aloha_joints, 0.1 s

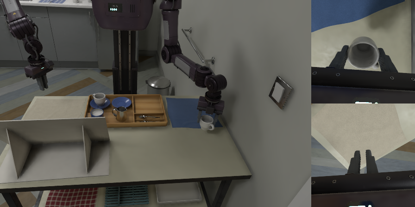R joints 90 93 -121 124 -64 -16 56, 286 -377 163, 0 0 -100, 87 -49 0, 11. L joints 8 4 21 87 8 -96 -50, 463 394 94, 0 0 -100, 36 93 0, 61. Torso joints 900. Base. Camera 1239 42 758, -81 11 -58, 8 99 7
[0.137, 0.069, 0.370, 1.520, 0.132, -1.670, -0.873, 0.56, 1.574, 1.626, -2.104, 2.163, -1.115, -0.287, 0.980, 0.10, 0.900, 0.000, 0.000, 0.000]

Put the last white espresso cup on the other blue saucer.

[0.083, 0.038, 0.355, 1.594, 0.087, -1.681, -0.929, 0.51, 1.574, 1.626, -2.105, 2.162, -1.114, -0.287, 0.980, 0.10, 0.900, 0.000, 0.000, 0.000]
